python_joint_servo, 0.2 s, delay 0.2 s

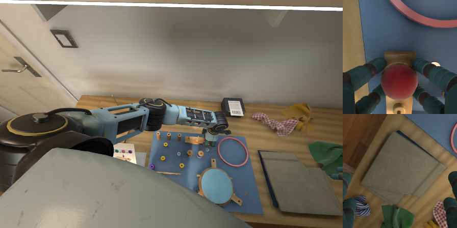R joints 88 94 -90 113 90 -88 -41, 378 -441 322, 0 0 -100, 50 87 1, 112, tips 19 -66 131, 19 66 131, -19 66 131, -19 -66 131. L joints 51 0 -88 52 57 -69 82, 457 -17 37, 0 0 -100, -91 -42 0, 30, tips 19 22 131, 19 -24 132, -19 -21 131, -19 20 131. Torso joints 844. Base. Head 29 57. Camera 114 30 750, 47 26 -84, 48 -88 0
right.servo_j([1.540, 1.646, -1.567, 1.977, 1.563, -1.538, -0.719])
right.gripper.move(0.112)
right.move_thumb(0.019, -0.066, 0.131)
right.move_index(0.019, 0.066, 0.131)
right.move_middle(-0.019, 0.066, 0.131)
right.move_ring(-0.019, -0.066, 0.131)
left.servo_j([0.898, -0.003, -1.530, 0.901, 0.993, -1.196, 1.434])
left.gripper.move(0.030)
left.move_thumb(0.019, 0.022, 0.131)
left.move_index(0.019, -0.024, 0.132)
left.move_middle(-0.019, -0.021, 0.131)
left.move_ring(-0.019, 0.020, 0.131)
torso.move(0.844)
base.move(0.000, 0.000, 0.000)
head.move(0.500, 1.000)

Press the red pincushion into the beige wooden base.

right.servo_j([1.540, 1.645, -1.567, 1.976, 1.563, -1.538, -0.719])
left.servo_j([0.897, -0.003, -1.530, 0.898, 0.993, -1.195, 1.433])
left.gripper.move(0.003)
left.move_thumb(0.019, 0.010, 0.127)
left.move_index(0.019, -0.002, 0.124)
left.move_middle(-0.019, 0.000, 0.124)
left.move_ring(-0.019, 0.000, 0.124)
head.move(0.499, 0.998)
